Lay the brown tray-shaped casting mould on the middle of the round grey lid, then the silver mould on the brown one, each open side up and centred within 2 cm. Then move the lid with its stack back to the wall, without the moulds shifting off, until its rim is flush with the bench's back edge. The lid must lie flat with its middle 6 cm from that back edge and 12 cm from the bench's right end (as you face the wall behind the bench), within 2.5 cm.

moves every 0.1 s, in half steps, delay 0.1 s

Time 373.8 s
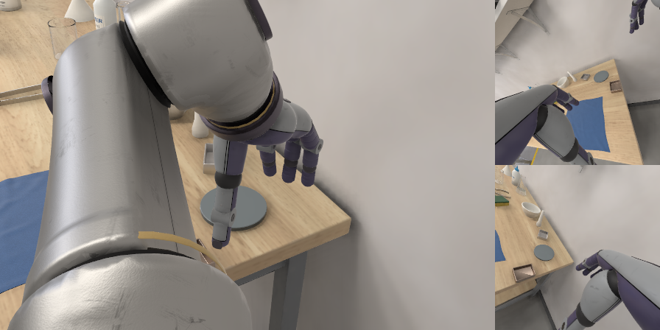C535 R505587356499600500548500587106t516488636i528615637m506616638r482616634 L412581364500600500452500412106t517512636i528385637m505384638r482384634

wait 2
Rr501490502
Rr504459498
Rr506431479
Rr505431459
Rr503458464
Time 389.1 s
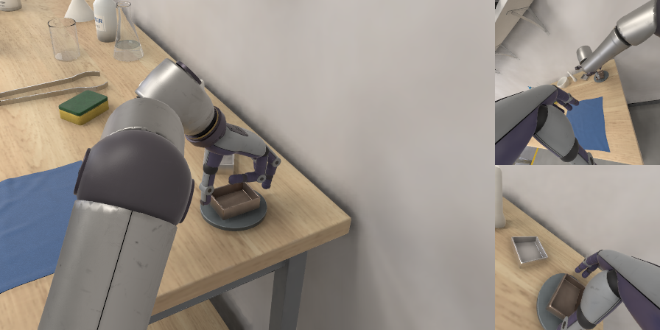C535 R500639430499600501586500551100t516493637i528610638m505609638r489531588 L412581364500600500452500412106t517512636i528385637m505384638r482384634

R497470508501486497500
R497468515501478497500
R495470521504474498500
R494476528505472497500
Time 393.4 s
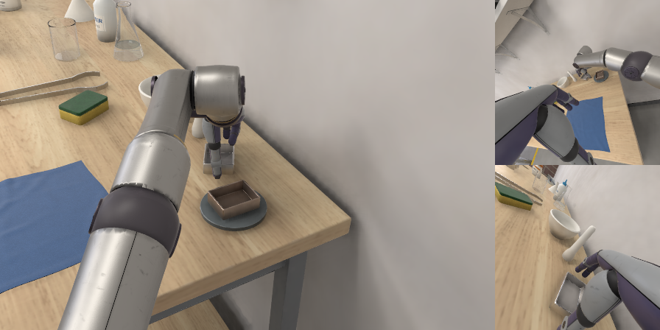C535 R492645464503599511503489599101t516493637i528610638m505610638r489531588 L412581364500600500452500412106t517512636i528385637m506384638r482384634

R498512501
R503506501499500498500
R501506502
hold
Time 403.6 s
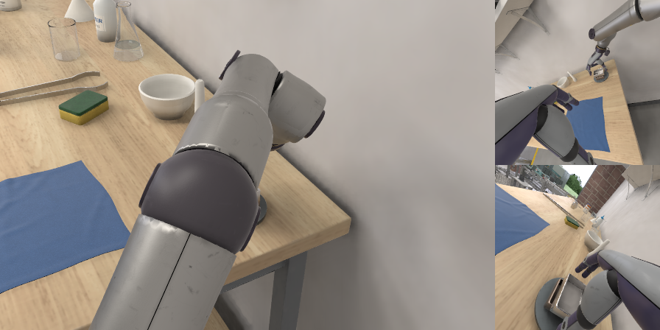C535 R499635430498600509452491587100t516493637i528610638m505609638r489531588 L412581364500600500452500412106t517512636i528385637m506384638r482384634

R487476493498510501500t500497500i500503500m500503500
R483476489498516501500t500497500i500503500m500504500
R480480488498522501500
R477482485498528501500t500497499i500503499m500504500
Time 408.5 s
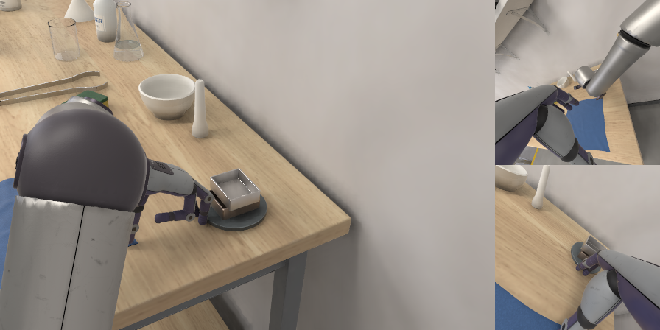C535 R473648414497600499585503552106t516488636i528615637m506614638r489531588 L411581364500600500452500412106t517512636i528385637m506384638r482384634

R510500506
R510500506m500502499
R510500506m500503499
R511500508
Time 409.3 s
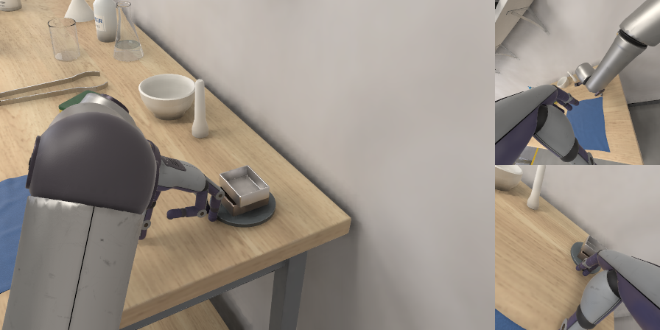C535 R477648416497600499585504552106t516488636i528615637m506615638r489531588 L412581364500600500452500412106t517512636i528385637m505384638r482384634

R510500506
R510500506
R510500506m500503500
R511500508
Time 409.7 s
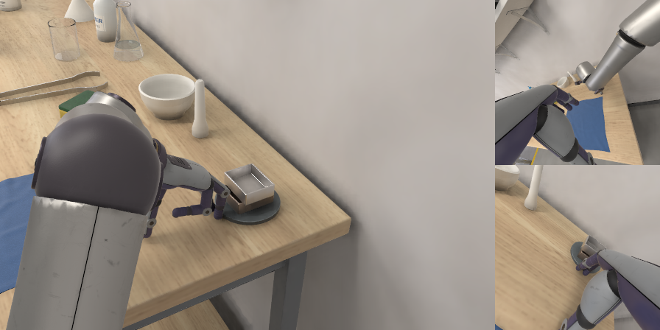C535 R479648418497600499585503552106t516488636i528615637m505616637r489531588 L412581364500600500452500412106t517512636i528385637m505384638r482384634

R511498508
R513500507m500503500
R512500505
R510500506
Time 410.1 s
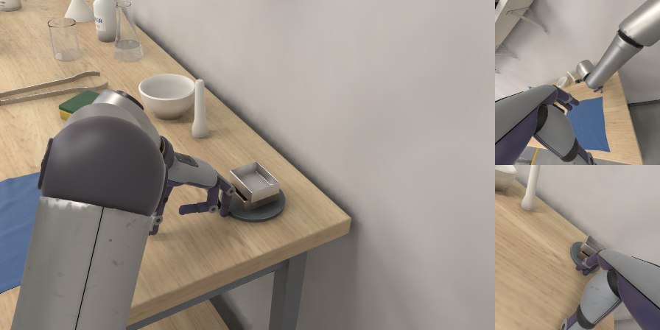C535 R482648419497600499585503552106t516488636i528615637m505616638r489531588 L412581364500600500452500412106t517512636i528385637m506384638r482384634

R508500507
R508502507
R508502507
R510502506
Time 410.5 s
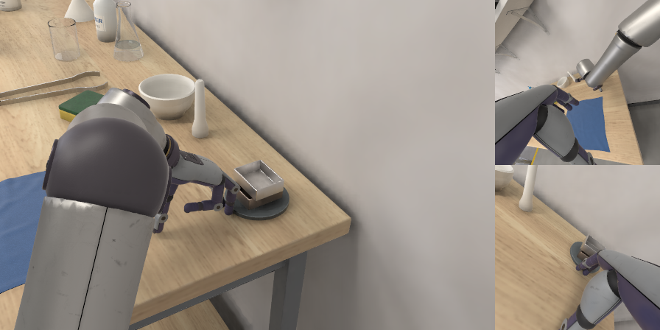C535 R484648421497600499585503552106t516488636i528615637m506616638r489531588 L412581364500600500452500412106t517512636i528385637m506384638r482384634

R512502505
R512502505
R509502504
R507500505m500502499
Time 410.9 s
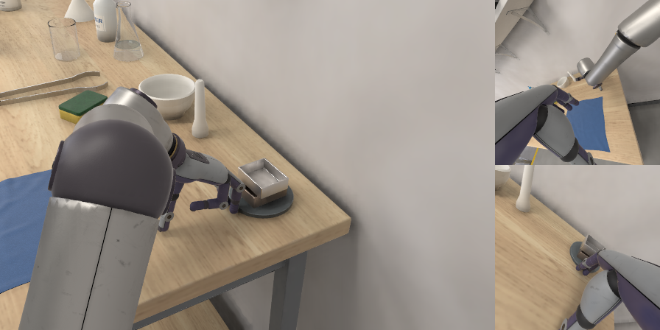C535 R486648422497600499585503552106t516488636i528615637m506616638r489531588 L412581364500600500452500412106t517512636i528385637m505384638r482384634

R510500506
R511498508
R513498507
R512500505
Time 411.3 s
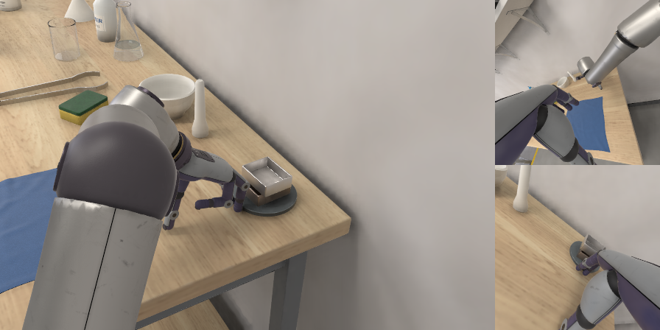C535 R488648423497600499585504552106t516488636i528615637m506616638r489531588 L412581364500600500452500412106t517512636i528385637m505384638r482384634

R510502506
R510502506
R510500506
R507498505
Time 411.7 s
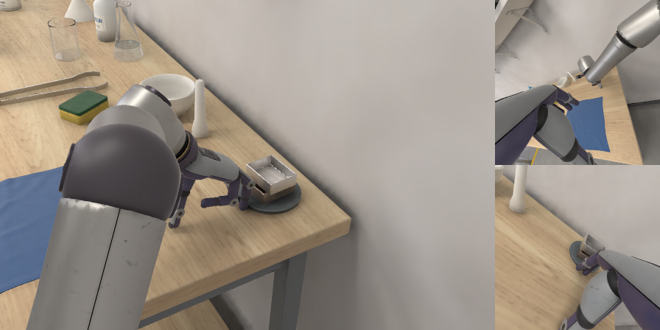C535 R490648424497600499585503552106t516488636i528615637m505616638r489531588 L412581364500600500452500412106t517512636i528385637m505384638r482384634

R506498504
R504500503
R504500503
R503500501
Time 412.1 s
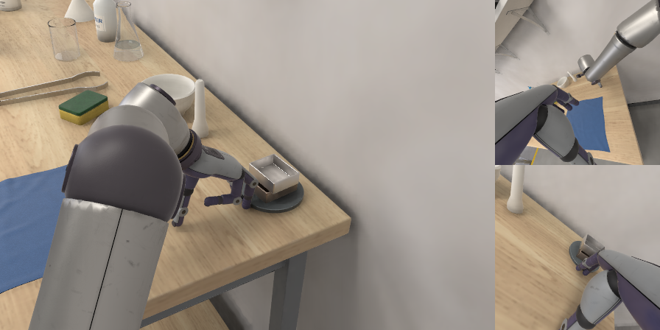C535 R491648425497600499585503552106t516488636i528615637m505616638r489531588 L412581364500600500452500412106t517512636i528385637m505384638r482384634

hold
hold
R503500501
Rm500503500
R504500503500502500500i500501500
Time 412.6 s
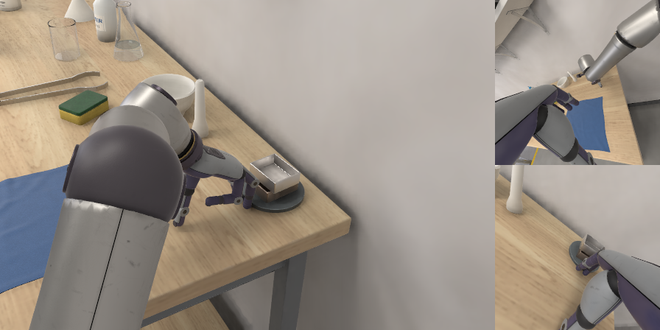C535 R491648425497600499586503552106t516488636i528615637m506616638r489531588 L412581364500600500452500412106t517512636i528385637m506384638r482384634

hold
R505500504500502500500m500502500
R505500506500504500500
R508500507500504500500
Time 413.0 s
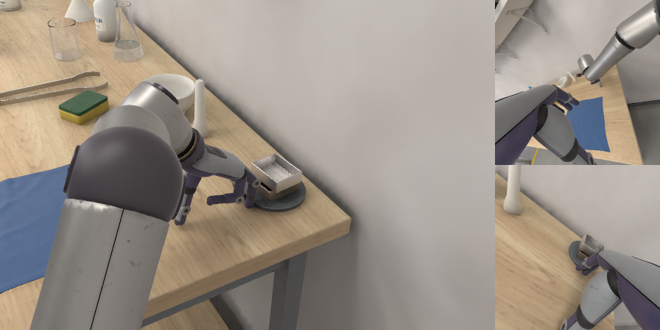C535 R492648426497600499587503550106t516488636i528615637m506617638r489531588 L412581364500600500452500412106t517512636i528385637m505384638r482384634

R509500509500504500500
R511502508500504500500
R509502509500504500500m500501500
R508502507500504500500
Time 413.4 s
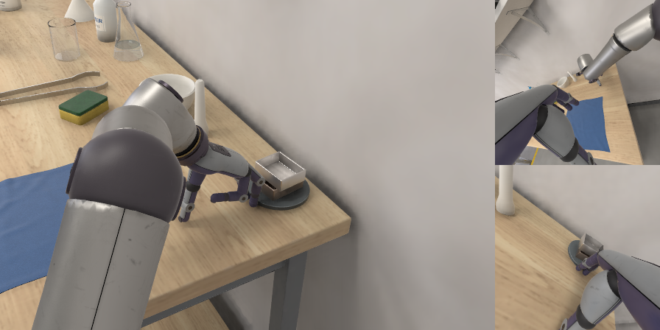C535 R494648428496600499588504547106t516488636i528614637m505617638r489531588 L412581364500600500452500412106t517512636i528385637m506384638r482384634

R510502506500504500500
R510500506500504500500
R507500505m500500499
R505500504500502500500i500502499
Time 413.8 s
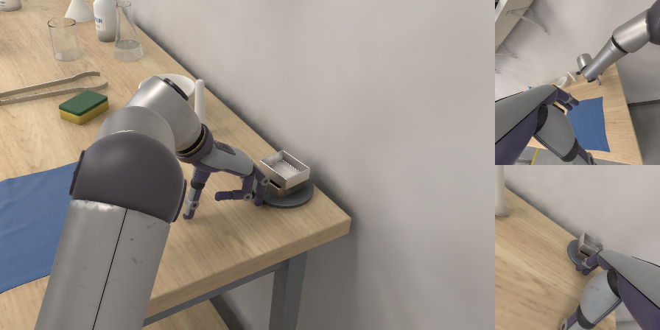C535 R495648429496600499589504545106t516488636i528614638m505617638r489531588 L411581364500600500452500412106t517512636i528385637m506384638r482384634

R505500504
Ri500503499m500499500
hold
Ri500504499
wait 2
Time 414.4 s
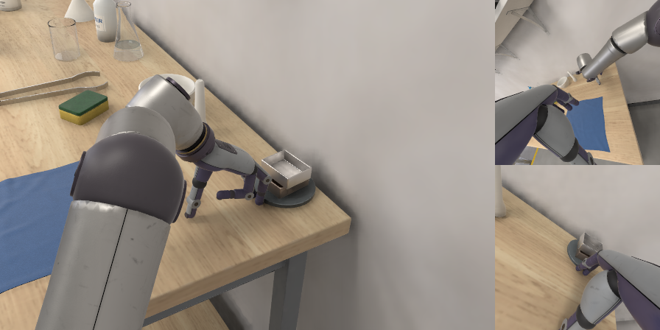C535 R496648429496600499590504544106t516488636i528615637m506616637r489531588 L412581364500600500452500412106t517512636i528385637m506384638r482384634

hold
R497498499i500504499
R494496496
R487490493
R483484489i500501500
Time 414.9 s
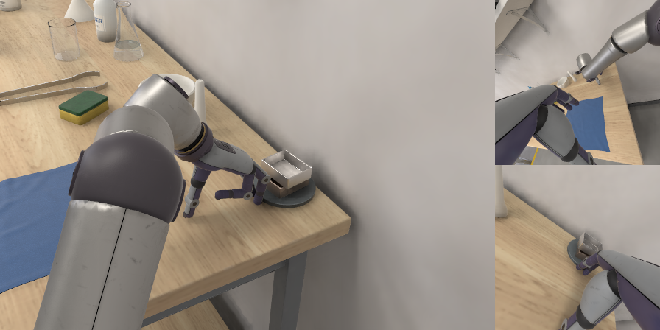C535 R494647428496600499590504544106t516488636i529618636m506616637r489531588 L412581364500600500452500412106t517512636i528385637m505384638r482384634

R479478486i500498501
R477470485i500497501
R476464488
R477458489
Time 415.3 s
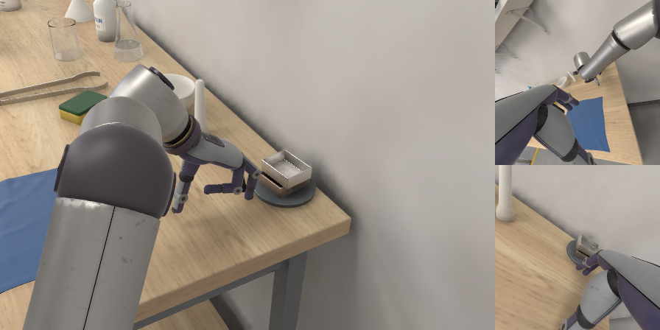C535 R490641426497600499590503544106t516488636i528615637m506616637r489531588 L412581364500600500452500412106t517512636i528385637m505384638r482384634

R479450490
R484448490
R486450489
R486452489
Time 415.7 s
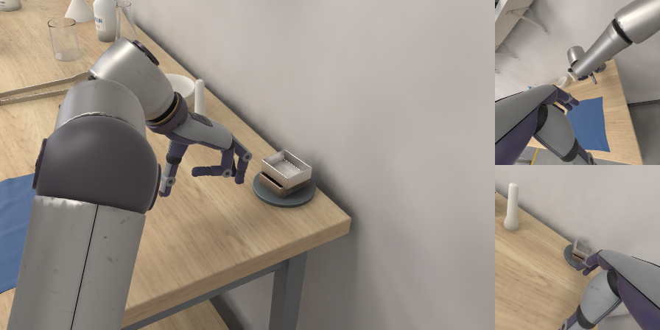C535 R486630423497600499590503544106t516488636i528615637m506616637r489531588 L412581364500600500452500412106t517512636i528385637m505384638r482384634

R485454492
R487458496
R488464495
R490472494
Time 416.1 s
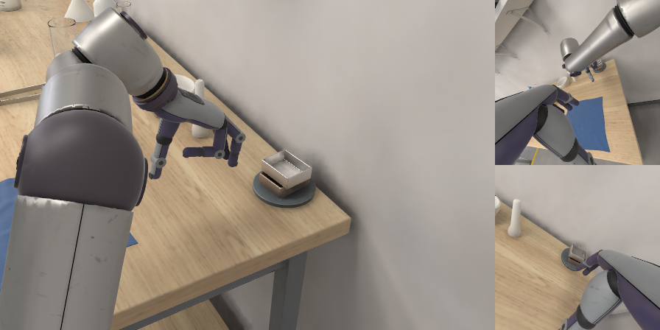C535 R483620422496600499590504544106t516488636i528615637m505616637r489531588 L412581364500600500452500412106t517512636i528385637m506384638r482384634

R494480496
R497488499
R500494500
hold
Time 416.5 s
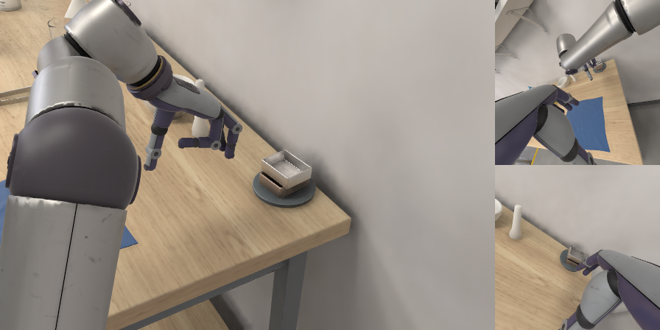C535 R482618421496600499590504544106t516488636i528615637m506616637r489531588 L412581364500600500452500412106t517512636i528385637m506384638r482384634

hold
hold
hold
hold
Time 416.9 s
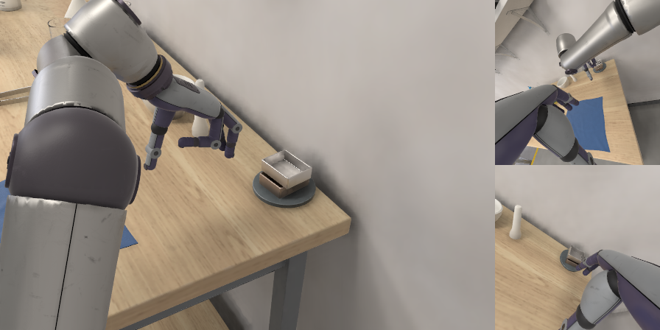C535 R482618421496600499590504544106t516488636i528615637m506616637r489531588 L412581364500600500452500412106t517512636i528385637m505384638r482384634

hold
hold
hold
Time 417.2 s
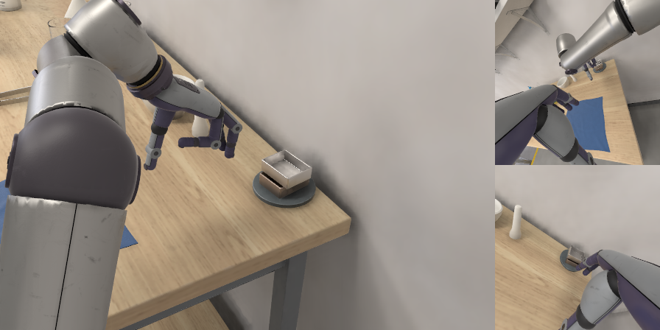C535 R482618421496600499590504544106t516488636i528615637m505616637r489531588 L412581364500600500452500412106t517512636i528385637m505384638r482384634

hold
hold
hold
hold
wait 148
done
